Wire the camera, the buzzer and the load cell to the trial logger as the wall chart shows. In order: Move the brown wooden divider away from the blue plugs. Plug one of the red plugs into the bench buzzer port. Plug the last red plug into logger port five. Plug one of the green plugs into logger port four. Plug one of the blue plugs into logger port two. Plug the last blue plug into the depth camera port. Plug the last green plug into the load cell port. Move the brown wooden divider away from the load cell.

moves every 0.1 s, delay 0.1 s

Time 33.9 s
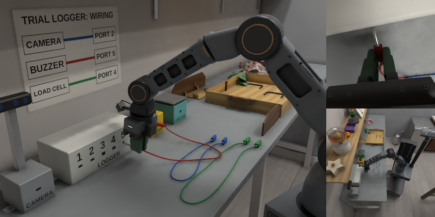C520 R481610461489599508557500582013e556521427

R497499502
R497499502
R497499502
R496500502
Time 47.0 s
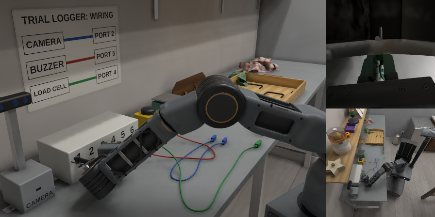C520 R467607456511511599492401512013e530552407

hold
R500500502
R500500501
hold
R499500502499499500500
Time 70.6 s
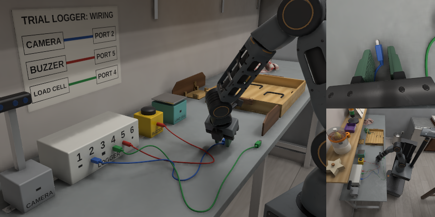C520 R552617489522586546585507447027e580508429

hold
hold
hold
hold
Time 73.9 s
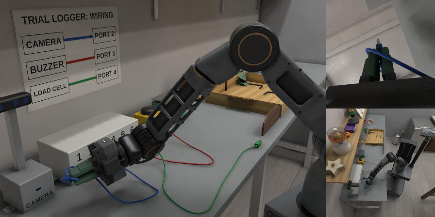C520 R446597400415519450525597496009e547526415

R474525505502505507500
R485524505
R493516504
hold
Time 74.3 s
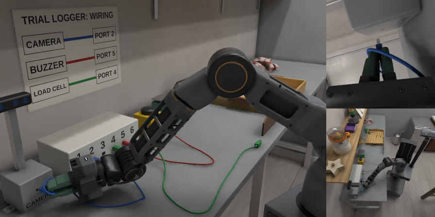C520 R433606401410510457512599498009e537539415

hold
hold
R500501500
R499501502
R498501503
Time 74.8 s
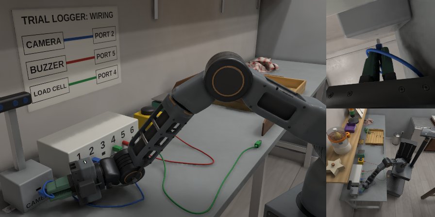C520 R433608401410510458513599498009e536541415

R498500503
R498500503
R497500503
R496500503
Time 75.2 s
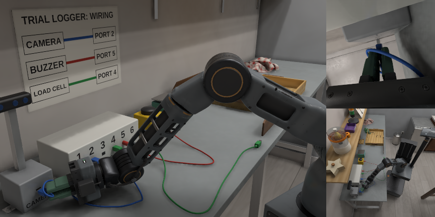C520 R432608403410510458513599498009e535541416

R496501503
R496501504
R495501504
R494501505
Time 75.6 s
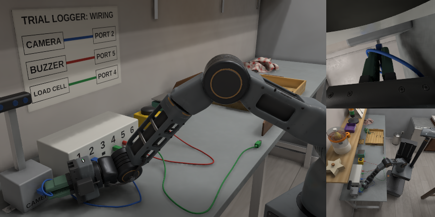C520 R431608403410510457512599498009e535542416

R492501505
R491501506
R490501507
R490501507
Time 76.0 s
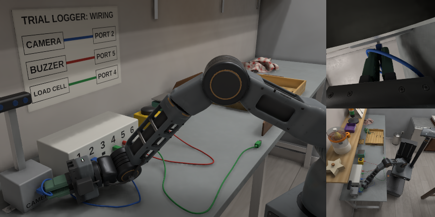C520 R431608404411510456512599498009e535543417

hold
hold
hold
R498500502
R502500500
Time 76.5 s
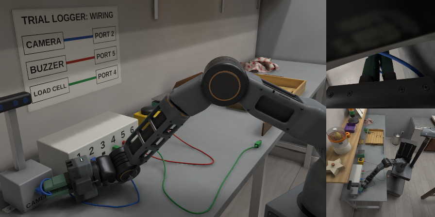C520 R430608404411510456512599498009e534544417

R503500499
hold
R502500500499501499500
R502500500
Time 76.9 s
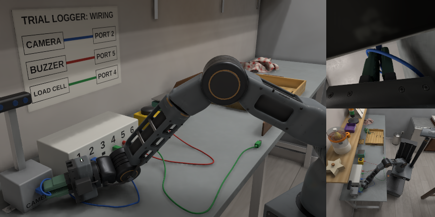C520 R430608404410510457512599498009e535543416

R503500499
hold
hold
R501499500500500500500 B500500500
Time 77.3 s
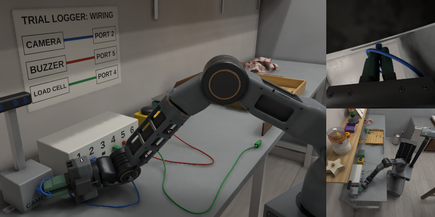C520 R430608404410510458513599497009e535543416

hold
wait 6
R500500500500500500519
hold
hold
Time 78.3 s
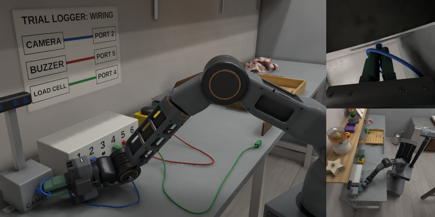C520 R430608404410510458512599496009e535543416

hold
hold
hold
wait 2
R510499506
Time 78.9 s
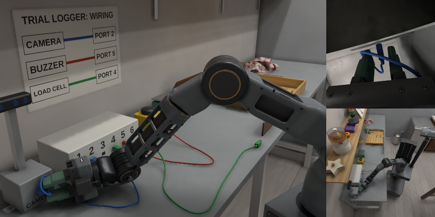C520 R430608404410510458513599496028e535543416

R520499511501499500500
R528498510
R530497503500500500500
R534494495
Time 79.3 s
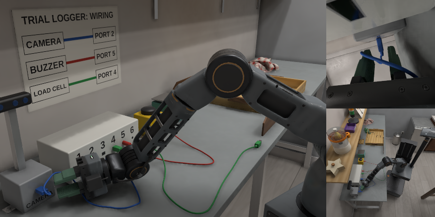C520 R436607407410510458513599497028e537538418

R536489489
R533475489
R528460496
R524450510499499500500
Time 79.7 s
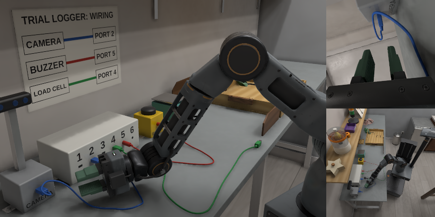C520 R452602404410510458513599497028e545528417

R520449524499499499500
R519453535499499498500
R521456541500500498500
R524459544501501497500
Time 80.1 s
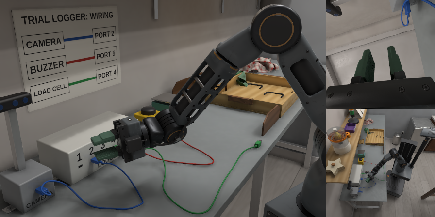C520 R461582413410511457514599496028e562514418

R525463546501502495500
R528466547502503494500
R531470547504504493500
R534474546505505491500
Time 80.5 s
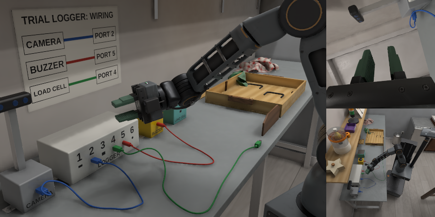C520 R472566432410517460520598497028e577507420

R536478546505507489500
R539480545505509487500
R543483544506511485500
R546488542506513483500
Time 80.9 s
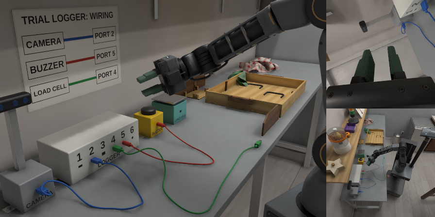C520 R487556452411534470535594502028e591503417

R548494541505515482500
R551500538504517481500
R554505535503519480500
R555512530502520479500
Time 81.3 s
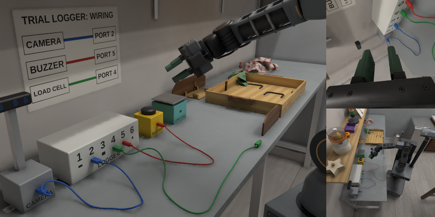C520 R508553469418557491557582498028e601501410

R554518526502520479500
R554524522501520479500
R555528518500520479500
R555532514500519479500
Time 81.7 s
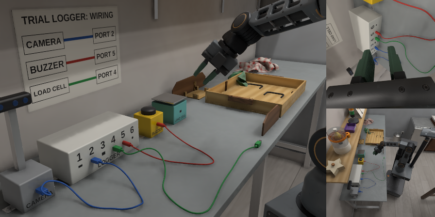C520 R531560480439578514576562481028e605501403

R553536511499518479500
R551540507498517479500
R548542505497515479500
R546545501496513479500
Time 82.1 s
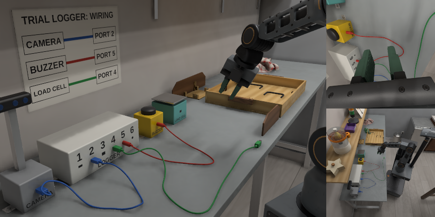C520 R554575485470592524583538459028e606501402

R543548499495512480500
R541548497495510480500
R537546495496508482500
R524538496498505488500
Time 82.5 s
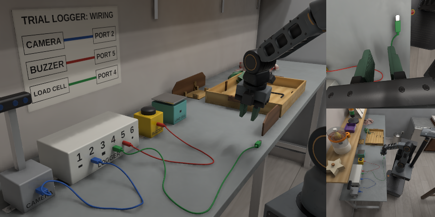C520 R572594485502598521581511443028e602501409

R511529497499502494500
R503517498
hold
hold
